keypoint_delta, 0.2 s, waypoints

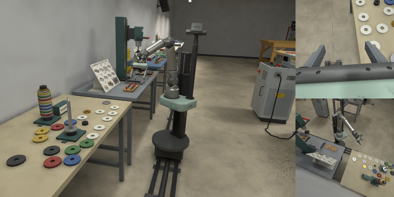R -65 360 1518, -17 67 -72, -98 0 22, 92. Base. Camera 601, 1 33 94, 100 -3 0

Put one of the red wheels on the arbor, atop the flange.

R500500500 B553537500
